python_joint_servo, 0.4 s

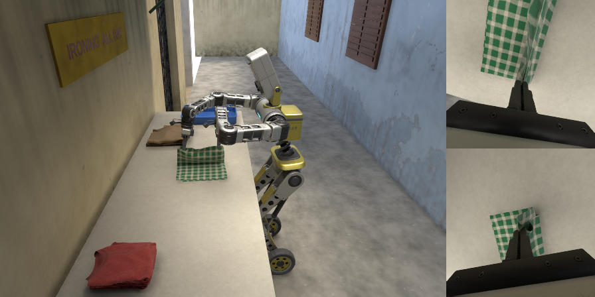R joints 97 4 -94 61 -86 76 57, 556 46 136, 18 18 -97, 3 -98 -18, 2. L joints 96 23 -87 115 -87 97 92, 354 48 137, 7 8 -99, 0 -100 -8, 2. Torso joints 348. Base. Camera 467 1630 923, -8 -89 -45, -100 9 -1
right.servo_j([1.686, 0.069, -1.639, 1.069, -1.492, 1.322, 0.993])
right.gripper.move(0.002)
left.servo_j([1.667, 0.401, -1.521, 2.007, -1.524, 1.694, 1.602])
left.gripper.move(0.002)
torso.move(0.348)
base.move(0.000, 0.000, 0.000)

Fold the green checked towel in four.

right.servo_j([1.647, -0.027, -1.646, 1.013, -1.541, 1.226, 1.026])
right.gripper.move(0.000)
left.servo_j([1.642, 0.559, -1.548, 2.116, -1.581, 1.687, 1.551])
left.gripper.move(0.000)
